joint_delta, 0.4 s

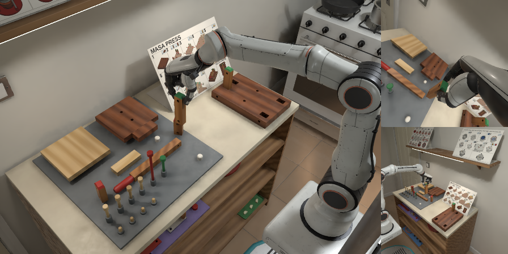R joints -8 3 97 -11 49 -16, 654 111 264, 0 0 -100, 98 18 0, 16, tips 22 40 176, 21 91 178, 9 64 89, -14 60 80, -31 59 73. Torso joints 480. Base. Camera -50 762 1070, 50 -50 -71, -70 -71 1

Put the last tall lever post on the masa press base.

R615486521581504362485t503524493i503476492m500500500r499500500l501500500 B500500500
